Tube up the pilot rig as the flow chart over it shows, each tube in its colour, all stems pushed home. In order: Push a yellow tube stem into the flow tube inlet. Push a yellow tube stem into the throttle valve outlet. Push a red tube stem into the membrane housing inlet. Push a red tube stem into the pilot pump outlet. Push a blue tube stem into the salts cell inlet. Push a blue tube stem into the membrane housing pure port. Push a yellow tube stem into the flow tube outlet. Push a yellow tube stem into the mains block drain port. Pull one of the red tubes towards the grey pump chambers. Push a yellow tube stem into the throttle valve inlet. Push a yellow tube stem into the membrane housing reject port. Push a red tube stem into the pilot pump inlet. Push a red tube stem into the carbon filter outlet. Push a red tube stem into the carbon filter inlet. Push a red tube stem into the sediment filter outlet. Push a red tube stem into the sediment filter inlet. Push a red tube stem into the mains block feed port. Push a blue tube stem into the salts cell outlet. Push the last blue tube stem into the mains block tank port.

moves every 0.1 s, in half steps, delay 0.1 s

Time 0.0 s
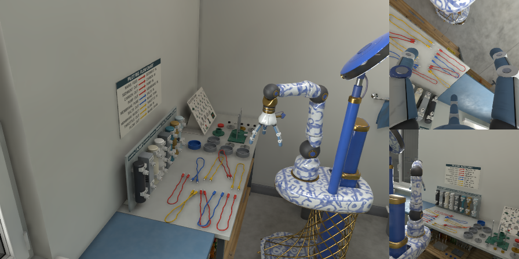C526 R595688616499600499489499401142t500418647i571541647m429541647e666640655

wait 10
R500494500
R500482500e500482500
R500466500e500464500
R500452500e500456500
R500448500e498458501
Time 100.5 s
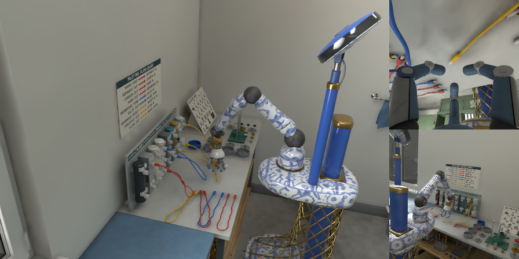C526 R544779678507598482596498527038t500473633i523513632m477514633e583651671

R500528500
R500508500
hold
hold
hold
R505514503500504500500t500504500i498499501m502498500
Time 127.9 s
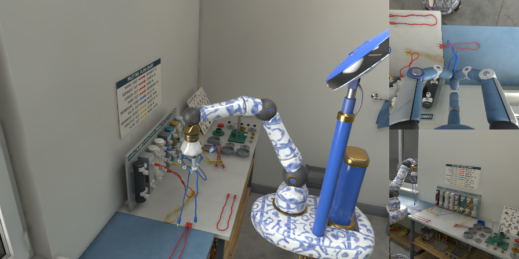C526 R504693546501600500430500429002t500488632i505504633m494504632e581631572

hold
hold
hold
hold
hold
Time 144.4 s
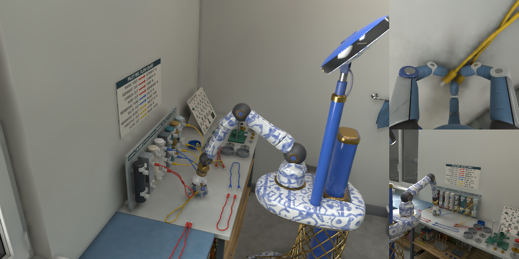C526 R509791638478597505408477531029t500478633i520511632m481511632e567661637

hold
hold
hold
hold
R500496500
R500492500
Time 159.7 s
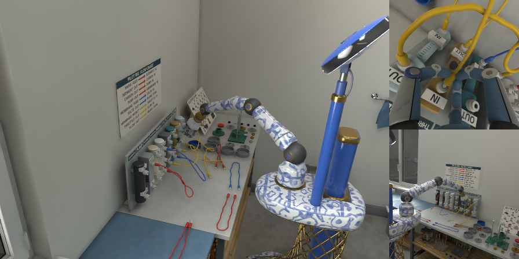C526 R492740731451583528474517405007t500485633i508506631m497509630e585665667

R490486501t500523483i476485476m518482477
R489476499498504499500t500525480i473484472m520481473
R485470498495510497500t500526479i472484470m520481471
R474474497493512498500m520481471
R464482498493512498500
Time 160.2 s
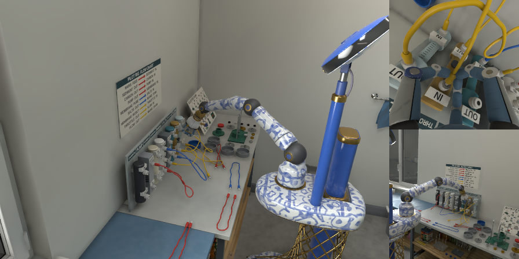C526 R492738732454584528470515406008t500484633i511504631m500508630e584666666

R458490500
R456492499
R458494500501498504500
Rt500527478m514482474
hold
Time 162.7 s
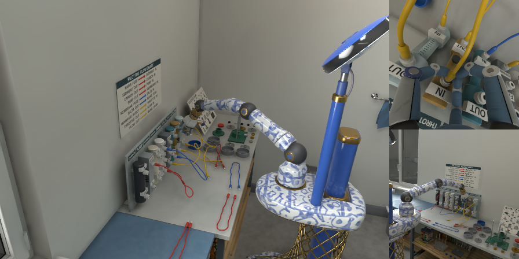C526 R487737731456585528464512408009t500482635i513502629m502506628e579671665

hold
hold
R485506486t500526478i472488477m515487478
R499506482t500514488i486495491m502496492
R502500480t500498497i504506501m484506502
R504492480t500492499i512510503m477510504
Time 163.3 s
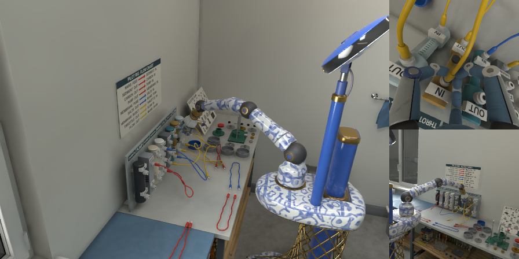C526 R488737730455585529464512407008t500481635i512501629m501505628e580668665

R516484476t500493499i515512504
R535474477i510509504m486504504
R555462475t500501497i503504502
R568454471498504499500t500502498
R577454464484526503500m499500500
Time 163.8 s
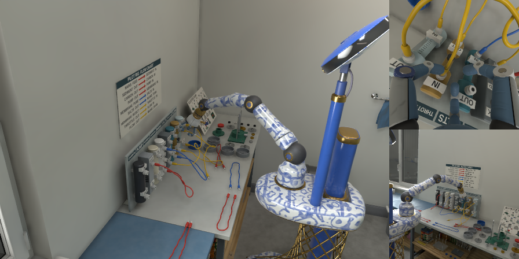C526 R494732725455585528466512407038t500471634i524513633m478513633e587657662

R575458456468550505500
R555474460456572507500t500501500
R533492465450586507500
R520500469450592507500
R518502471451594504500
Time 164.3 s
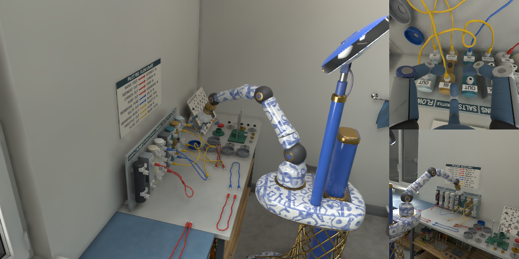C526 R511724715463590523425485436037t500473632i523513633m477513633e595643653

R518502471454596501500
R517504472458596500500
R517508472462598499500
R518512471463600497500
R517518472467598493500e471512480
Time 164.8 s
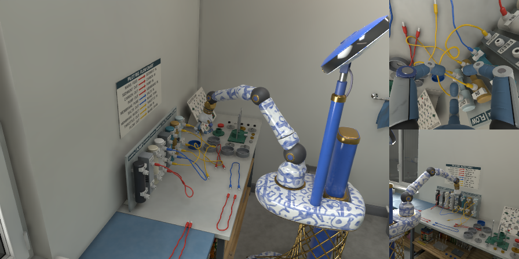C526 R516725707475596512407473527037t500473632i523513633m477513633e590643647

R517524472468600491500
R516528470472600490500
R518532471475602487500
R518532471478600484500
R516534470480602483500
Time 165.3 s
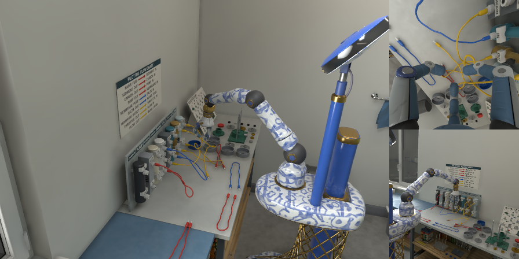C526 R521732699489599500468496595037t500473632i523513633m477513633e582646643

R516536470483602480500
R518536471487602477500
R517540472491600476500
R517552472492598475500
R514578477495586476500
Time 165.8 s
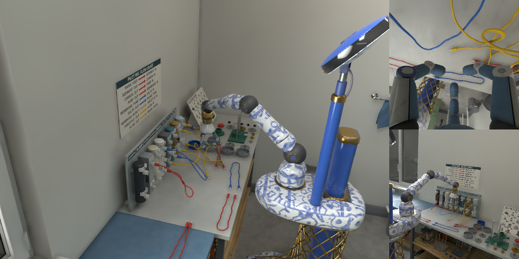C526 R526742691503599490559507581037t500473632i523513633m477513633e574652640

R511602482496568480500
R507618489498540488500
R503622495
R502610499
R500592500
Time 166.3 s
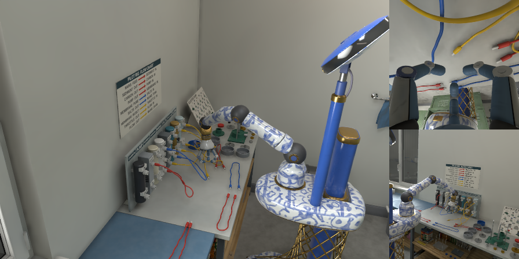C526 R529769687510598483591498542037t500473632i523513633m477513633e565667641

R500572500
R500552500
R500528500
R500508500500502500500
hold
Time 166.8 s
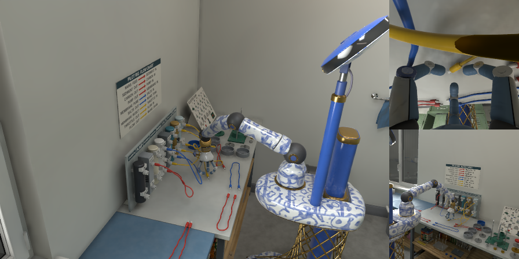C526 R529787687510598483591498542037t500473632i523513633m477513633e562677645

hold
hold
hold
R500500500502500501500t500503500i497498500m503498500
R501504502507500502500t500502499i496498498m504498498
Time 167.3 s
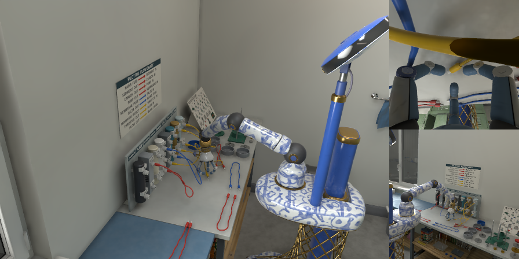C526 R529786687510598483591498541037t500473632i523513633m477513633e562677645

R502506501514500504500t500510495i486492491m514492492
R502506501518502505500t500503500i498499500m502499500
R502506501518502505500t500506497i491495495m509495495
R504508501518502503500t500497503i505503504m495503504
R504508501518502503500t500498502
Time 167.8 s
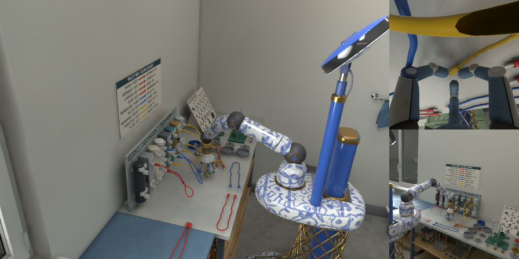C526 R529788688506600495592496540020t500480630i515509630m485509630e561674640

R502508501518502505500
R502508501516502505500
R502508501511500503500
R502508501
R500510500
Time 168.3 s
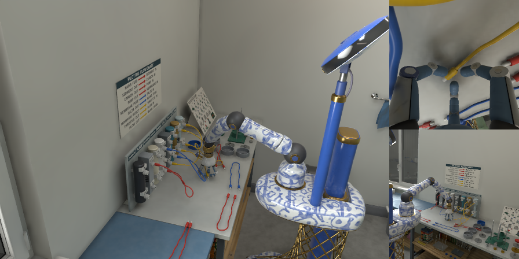C526 R530790689503600509592494538028t500478632i519511632m481511632e560671634

R500510500
R500506500
R500504500
hold
hold
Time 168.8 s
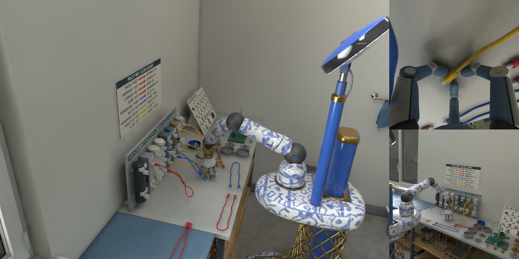C526 R530792689503600510592494538028t500478632i519511632m481511632e559673634

hold
R500496500502500499500t500506500i496498500m504498500
R498494499504498501500
R498494499i496498500m504497500
Rt500501500i496497500m504497500
Rt500498500i496497500m500499500
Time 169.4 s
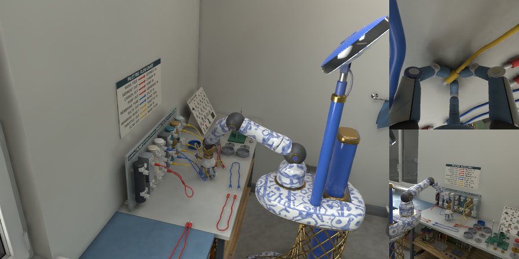C526 R530792689502599512592493539020t500483633i516510632m484510633e559672633

Ri498498500m499500500
Rt500510494i488493491m512493491
Rt500520487i479488480m523487480
Rt500521485i478487477m524486477
Rt500518488i483488485m517487484
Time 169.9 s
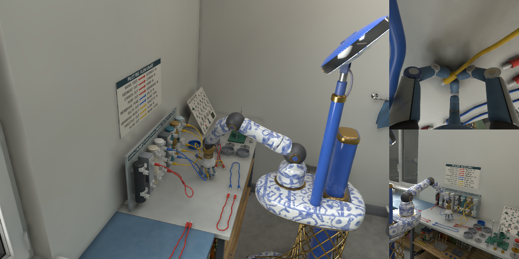C526 R530792689502599511592493539011t500484632i509508629m491508630e559672633

R500492500
R500482500
R500476500t500519487m515487485
R501476502
R501484502
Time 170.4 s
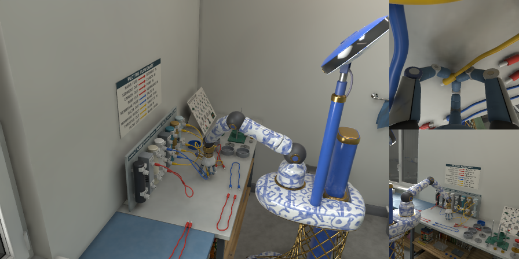C526 R530788689502599512592493539008t500484632i507507628m494508629e560670632

R500494500i483487485m515486484
hold
hold
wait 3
R500496500
R500480500
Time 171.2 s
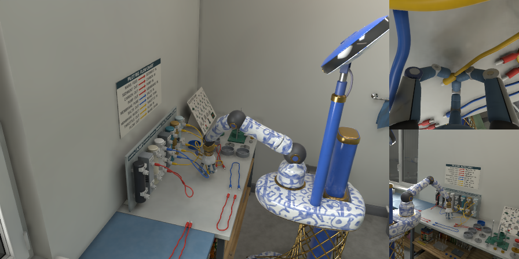C526 R530787689502599511592493539008t500485633i507507629m495508629e560669632

R500460500
R500444500
R500430500
R500408500
R501390498500496500500t500522484i481486481m518484480
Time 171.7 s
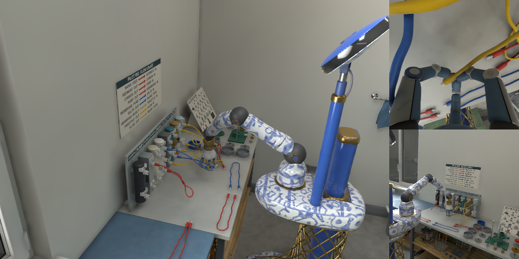C526 R529775689502599512592494539008t500485633i507507629m495508629e564662629

R497380490502476499500t500524481i478484477m520483476
R491386484504450501500t500525479i477483474m522482473
R484416474508422500500t500525479i476483474
R481454466510404499500
R477474465514396498500
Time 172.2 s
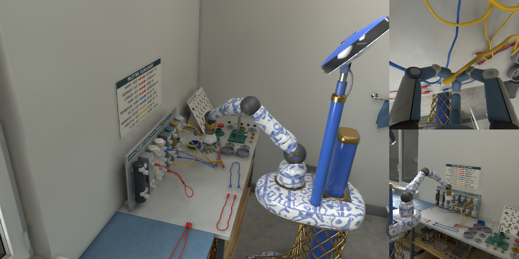C526 R528747685497599515574492567008t500485633i507507629m495508629e575645623

R477480467518396497500
R479482465519396494500
R478484463523398493500
R479484465525398492500
R479482465528398489500
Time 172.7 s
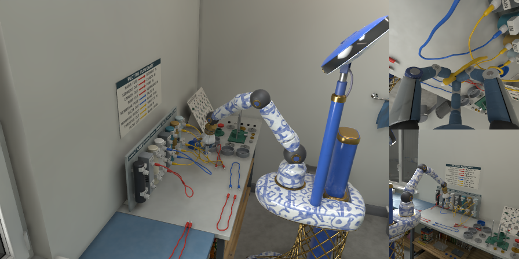C526 R521742676483596523487475596008t500485633i507507629m495508630e586636621

R479482465532400488500
R476482463534402488500
R479482465537402485500
R479482467541404483500
R479484465542406481500
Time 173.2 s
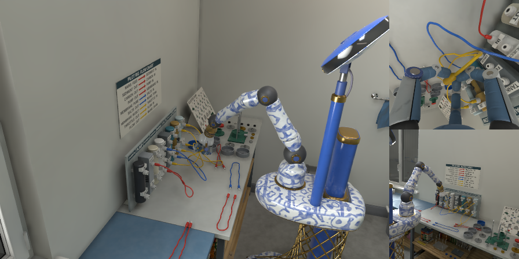C526 R515737666470591530416460536008t500485633i507507629m495508630e593631619

R476484463544408480500
R479484465548408479500
R479482465550410479500
R479482465554412477500
R477484467555416475500
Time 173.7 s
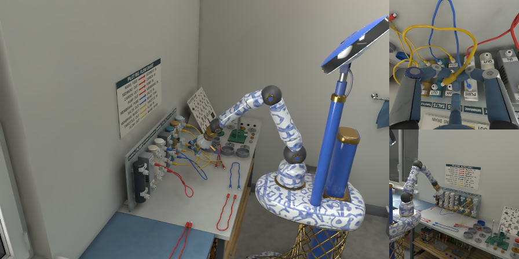C526 R509732657457583536419483443007t500485633i507507629m495508630e596629614

R472490469559418474500
R464502479559422474500
R446534502548438479500e436538448
R429566528533460486500e401572434
R423584542519478492500
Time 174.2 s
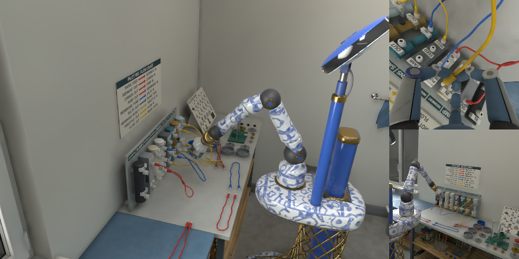C526 R500733651447574541479536409007t500485633i507507629m495508630e590633604

R428586551e395608457
R440576550e414598480
R446566544e434582501
R456550534e452562515
R469538528e467546516
